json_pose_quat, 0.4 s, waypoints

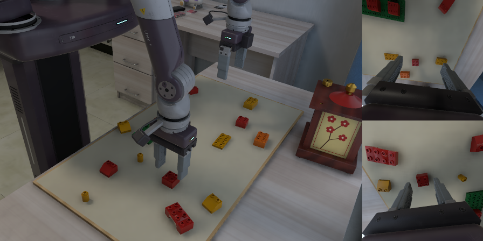R 466 -106 61, 0 1 -100, -100 -1 0, 54. L 414 251 169, 0 0 -100, 0 100 0, 94. Base. Camera 791 -567 583, -46 69 -57, 81 58 5
{"right": {"position": [0.466, -0.106, 0.061], "rotation": [0.002, -0.709, 0.705, 0.003], "gripper": 0.054}, "left": {"position": [0.414, 0.251, 0.169], "rotation": [0.001, 0.000, -1.000, 0.000], "gripper": 0.094}, "base": [0.000, 0.000, 0.000]}

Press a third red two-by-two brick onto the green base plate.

{"right": {"position": [0.466, -0.105, 0.056], "rotation": [0.002, -0.709, 0.705, 0.001]}}
